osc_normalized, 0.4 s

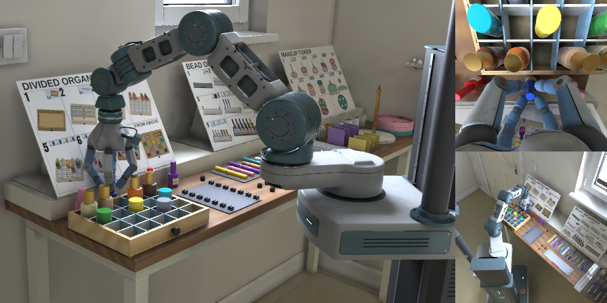R 610 -220 70, 0 0 -100, 100 -2 0, 26, tips 0 -22 157, 23 0 158, 0 23 158, -22 0 158. Base. Camera 512 1222 589, -13 -95 -29, -99 12 5

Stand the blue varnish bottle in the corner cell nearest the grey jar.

[0.000, 0.000, 0.000, 0.000, 0.000, 0.000, 0.88, 0.000, 0.036, 0.001, -0.033, 0.000, 0.000, 0.000, -0.033, 0.000, 0.033, 0.000, 0.001, 0.000, 0.000, 0.000]
